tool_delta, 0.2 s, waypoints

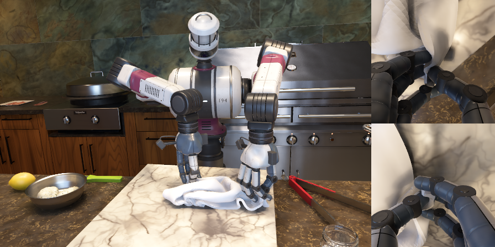R -4 377 831, 0 100 0, -27 0 96, 0, tips 0 -13 143, 23 -13 139, 0 5 147, -23 -12 140. L 177 379 709, 0 100 0, 92 0 39, 0, tips 0 3 143, 23 -11 143, 0 -15 148, -23 11 139. Camera 436, -1 24 97, 100 5 0

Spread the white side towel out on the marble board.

R506499478500500502499t500522487i500500499m500480491r500498499 L501499479499500493499t500476483i500501500m500525490r500500500
